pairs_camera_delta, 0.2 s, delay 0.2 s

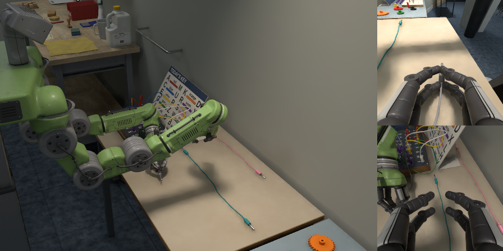R 48 44 1705, -17 35 92, 97 -12 22, 20, tips 18 -18 147, 18 18 147, -18 19 147, -18 -18 147. L -120 173 1736, 22 89 -39, -96 13 -25, 0, tips 18 5 147, 18 -6 147, -18 -5 146, -18 12 147. Base. Camera 1051, 1 -87 -49

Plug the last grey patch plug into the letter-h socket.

R: position x=+0 y=+0 z=+1 thumb thumb_x=+0 thumb_y=+0 thumb_z=+0 index index_x=+0 index_y=+0 index_z=+0 middle middle_x=+0 middle_y=+1 middle_z=+0 ring ring_x=+0 ring_y=+0 ring_z=+0 | L: position x=+58 y=-64 z=+36 rotation rx=+22.9 ry=-1.2 rz=+6.4 thumb thumb_x=+0 thumb_y=-16 thumb_z=-8 index index_x=+0 index_y=+23 index_z=-13 middle middle_x=+0 middle_y=+21 middle_z=-12 ring ring_x=+0 ring_y=-24 ring_z=-12 | base forward=+0 left=+0 turn_left=+0.0
